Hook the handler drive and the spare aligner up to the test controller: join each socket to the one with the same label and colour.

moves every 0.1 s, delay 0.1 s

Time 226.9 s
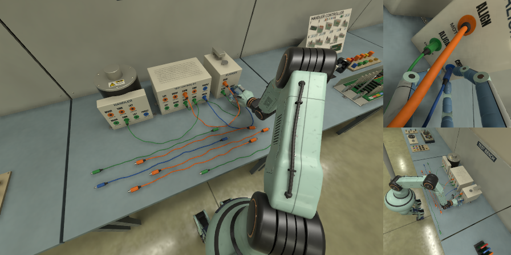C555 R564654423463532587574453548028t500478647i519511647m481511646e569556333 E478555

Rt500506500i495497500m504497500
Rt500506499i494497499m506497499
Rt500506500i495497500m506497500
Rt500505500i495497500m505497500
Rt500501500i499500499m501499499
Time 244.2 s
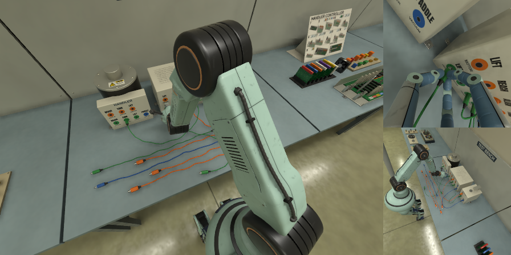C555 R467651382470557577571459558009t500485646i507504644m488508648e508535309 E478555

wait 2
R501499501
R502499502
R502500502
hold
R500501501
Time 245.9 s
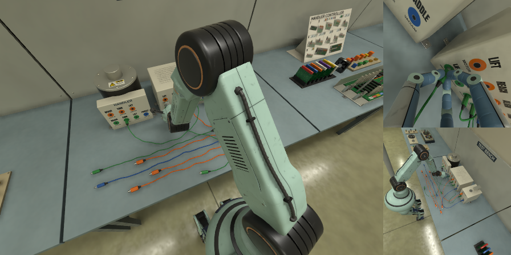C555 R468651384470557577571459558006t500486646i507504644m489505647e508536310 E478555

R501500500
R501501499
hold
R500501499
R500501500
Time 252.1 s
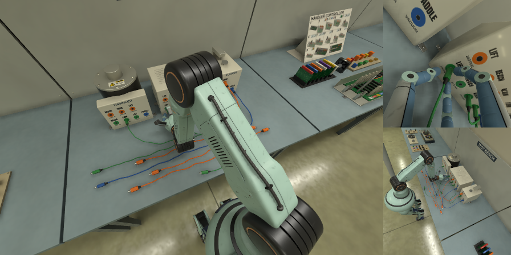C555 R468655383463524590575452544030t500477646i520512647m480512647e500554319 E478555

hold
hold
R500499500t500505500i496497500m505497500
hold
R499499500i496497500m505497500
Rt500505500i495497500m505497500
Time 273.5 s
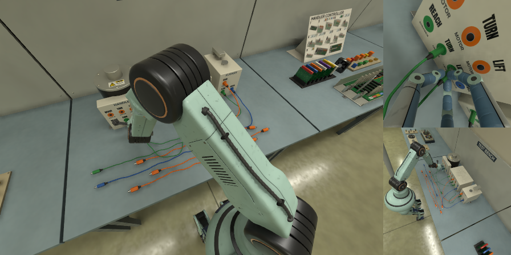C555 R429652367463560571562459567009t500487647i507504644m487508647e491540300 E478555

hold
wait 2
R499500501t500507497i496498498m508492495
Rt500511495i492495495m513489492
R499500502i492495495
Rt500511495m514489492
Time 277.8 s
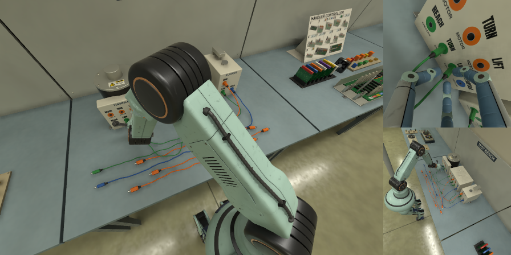C555 R429652365463560571562459567028t500478646i518511646m480511647e491540299 E478555

R504493491501501500500
R507485482501501501500
R508480475502500501500
R507479472502497501500
R503483474501491501500
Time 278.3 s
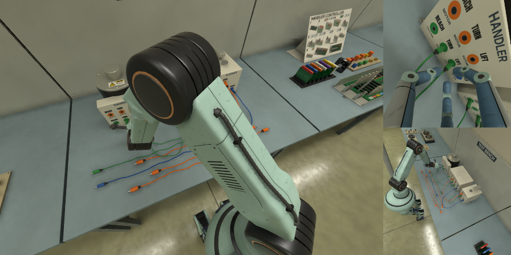C555 R432645357462558572563459566028t500478646i519511646m481511646e494534294 E478555

R498487479500486500500
R494489481500483500500
R491490482500482500500
R488491482500481500500
R486494482499481500500
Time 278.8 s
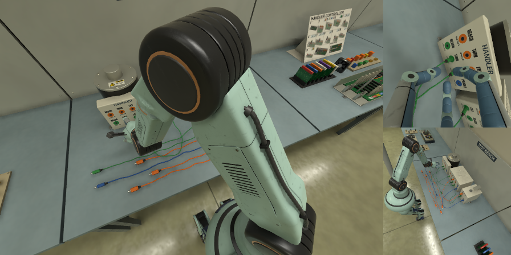C555 R429638345443557559542458581028t500478646i519511646m481511646e501526290 E478555

R484495482499481500500
R485496481500481500500
R487498482500482500500
R488499483499482500500
R489501484499482501500
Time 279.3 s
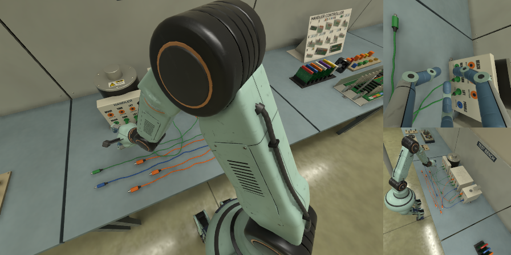C555 R421636334427558536512458590028t500478646i519511646m481511646e504524290 E478555

R490503484500482501500
R490505483500481500500
R490506483500481500500
R490508484500481500500
R489509485499482500500
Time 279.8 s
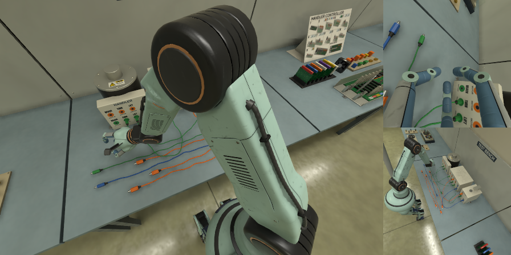C555 R415639323418557507478458588028t500478646i519511646m481511646e503528295 E478555

R488511484499482500500
R487512484500482500500
R486513484500481500500
R484516484500482500500
R481524483500484500500
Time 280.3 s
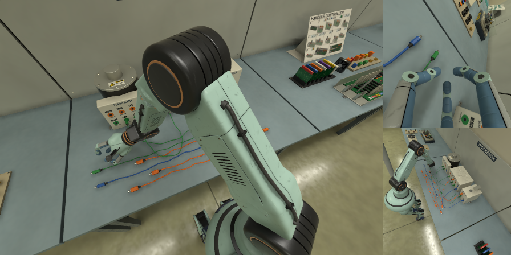C555 R408645314420558482452459578028t500478646i519511646m481511646e498534299 E478555

R480530483499487500500
R483528487499491500500
R488522492500494501500
R494512495
R498504498500499500500
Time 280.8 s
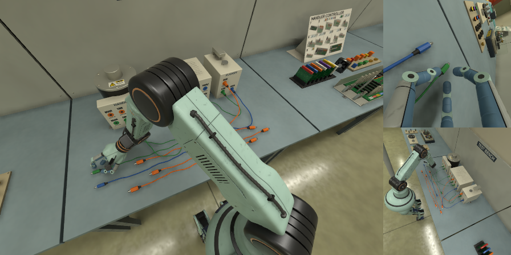C555 R400658307425557467439459567028t500478646i519511646m481511646e487548303 E478555

R500500500
hold
hold
hold
R493503496500502500500
R486505493500503500500
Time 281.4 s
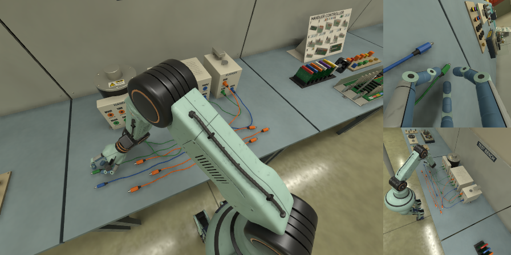C555 R400658307425557466438459567028t500478646i519511646m481511646e486549303 E478555

R487506494501503500500
R492506496
R497504498
R499503500
R500503501
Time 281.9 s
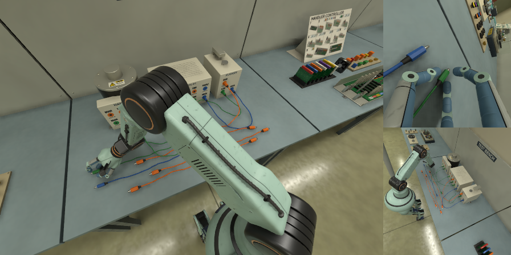C555 R395661304424558470441459569028t500478646i519511646m481511646e483552301 E478555

R500503501
hold
Rt500500501
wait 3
Rt500506500i495497500m505497500
R500503500t500502499i498499499m502499499
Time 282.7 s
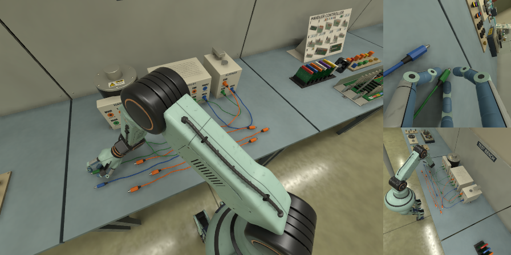C555 R394662304424557469441459569027t500479647i519511646m481511646e483552302 E478555

Rt500503498i496498498m504498498
R500502500t500503499i496498498m504497498
Rt500502500
hold
Ri499499500m502499500
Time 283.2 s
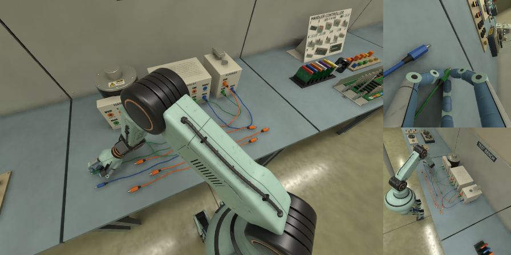C555 R395663304424558470441459569016t500484645i513508644m486508645e482553302 E478555

hold
hold
Rt500501500
Rm501498499
hold
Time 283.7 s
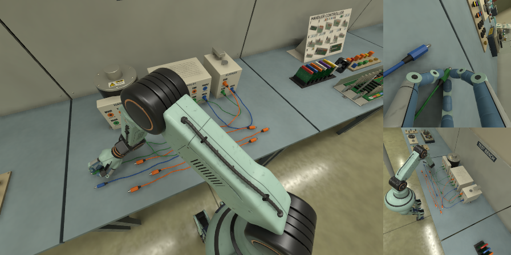C555 R395663304424558470441459569015t500484645i513507645m486508646e482553302 E478555

Ri499500500m502498499
hold
Rt500502500i499499500
Ri499499500m503497499
Rt500503499i498499499
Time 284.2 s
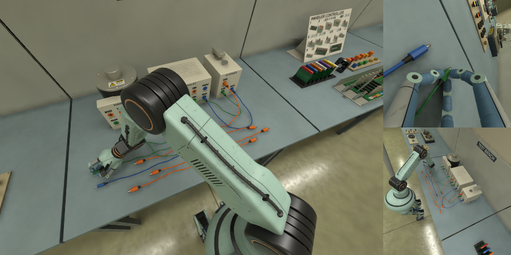C555 R395663304424558470441459569014t500485646i512507645m487508645e482553302 E478555

Rm504497498
Rt500503499
Rt500502500i500500501m502497499
hold
hold
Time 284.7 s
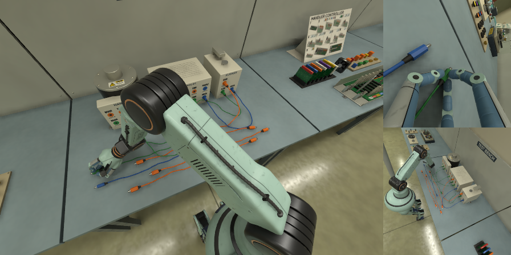C555 R395663304424558470441459569012t500486646i511506644m487509646e482553302 E478555

hold
hold
R499500500t500503499i499499499m504496498
Ri498499499m505495498
Rm504496498
Ri500500501
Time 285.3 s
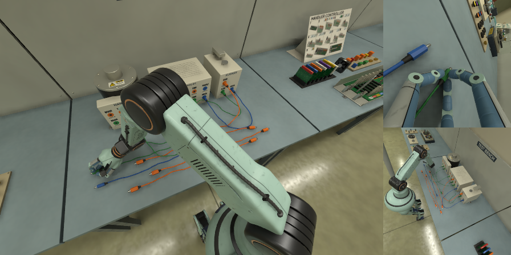C555 R394663304424558470441459569011t500486646i510506644m487508646e482553302 E478555

Ri500500501
Rm503496498
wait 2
R500492500
R498485501
R492485503499502500500
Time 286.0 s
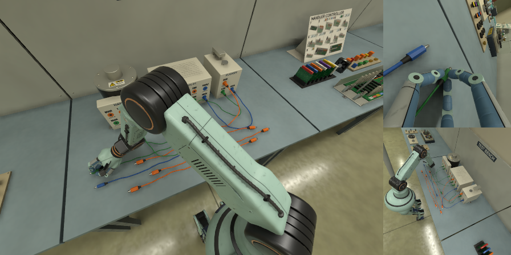C555 R394660305424558470441458569011t500486646i510506645m487508646e483552301 E478555

R484490507499504500500
R474493512500505500500
R468495516500505500500
R468494520500506501500
R471492523500508501500
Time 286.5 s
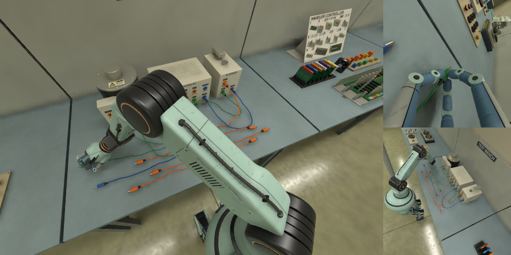C555 R382656311422557475446459574011t500486646i510506645m487508646e481553300 E478555

R474491525500510500500
R477489526500511500500
R484490520500511500500i499500499m503495498
R490489515500512501500t500504498i499499499m504495498
R498488511500514501500t500503498i500500499m503496498
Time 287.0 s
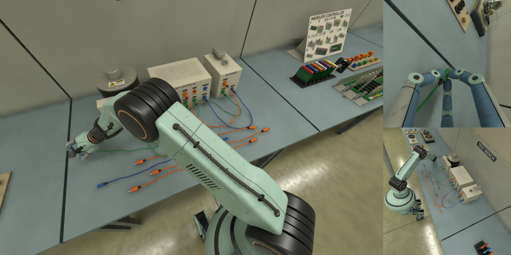C555 R370650324418557491463460584011t500486646i509505644m487508646e478556299 E478555

R506489508501515500500i501500500
R512489508501516500500t500503499
R516490508500516500500t500503499
R519491509500516500500
R520493510500516500500
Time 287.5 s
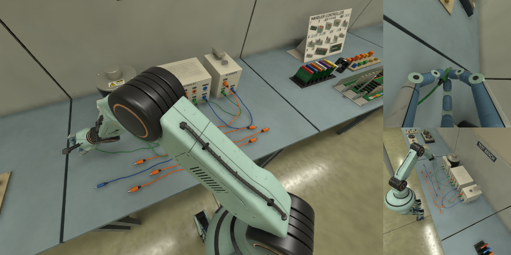C555 R375644329419557513486459590011t500485646i510505644m487508646e481548295 E478555

R520495510500516500500
R519497509500516500500
R518499508500516499500
R516499507500515499500
R516501508500516500500m503496498
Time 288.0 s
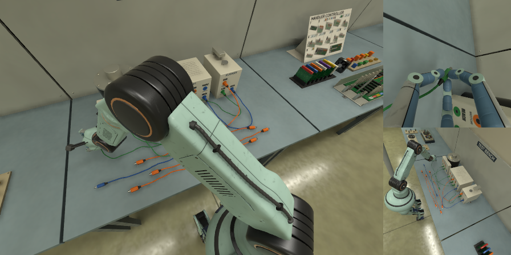C555 R387642334427557537515460590011t500485646i510505644m487508646e485540290 E478555

R517503508500516500500t500504498i499500500m503495498
R518503508500516500500m504495498
R518502507501517500500
R518503507501517500500
R516503507500516500500
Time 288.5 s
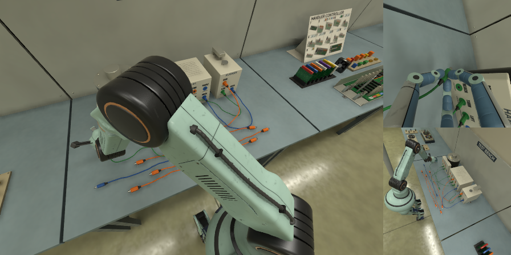C555 R397644339441557558541459582011t500486646i509505644m487508646e484539287 E478555

R516504508500516499500
R516505510500516499500
R515508512500516500500
R514511514501515501500t500503499i501500500m503496498
R509513517501515500500
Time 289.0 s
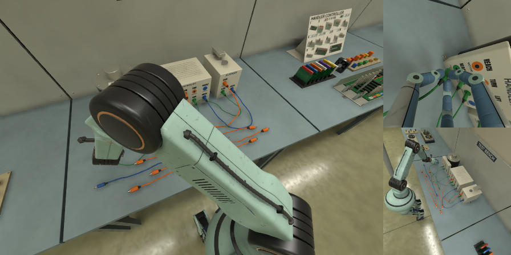C555 R405647345458557571561460569011t500486646i509505644m487508646e482541286 E478555

R503512518501513500500
R498508516501507500500
R496504513500502500500
R498502508
hold
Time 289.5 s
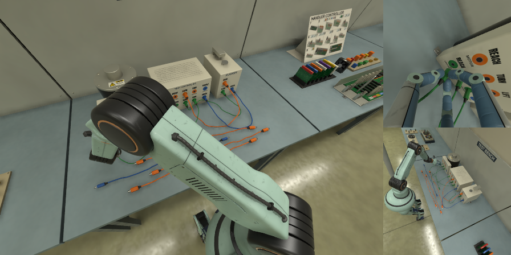C555 R406652353469556576570459558011t500485646i510505644m487508646e477548289 E478555

hold
hold
hold
R499499502499500499500
R498499504497500498500
R498500505496500498500
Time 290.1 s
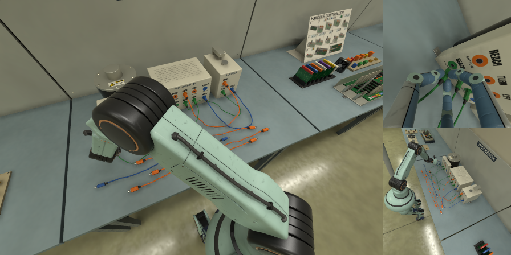C555 R406651354469558576570459559011t500485646i510505644m487508646e477548289 E478555

R498500505497500498500
R499499503498500499500
hold
hold
hold
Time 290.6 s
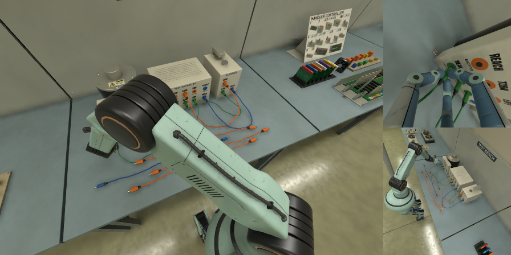C555 R405651356471561573569460561011t500485646i510505644m487508646e478548290 E478555

hold
R499500500
R499500501
R499500501
R499500501
R500501501
R501502502
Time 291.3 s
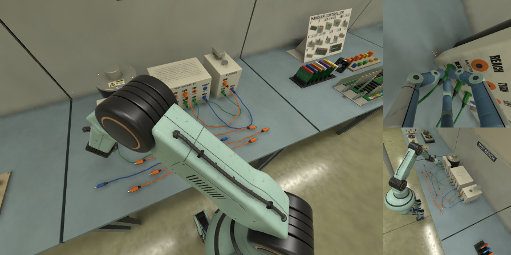C555 R404651356471561573569460561011t500485646i510505644m487508646e478549290 E478555

hold
R500501501
R500501501
R500500502
R499499502
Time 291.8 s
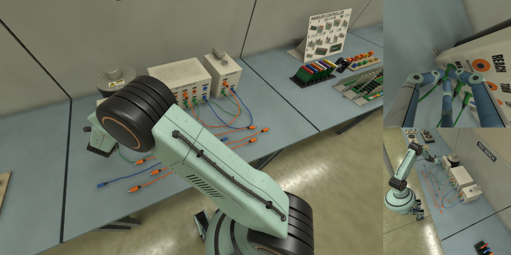C555 R405652357471561573569460561011t500486646i510505644m487507646e478549291 E478555

hold
R499500501
hold
hold
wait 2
R499500502t500505497i497498498m507496496
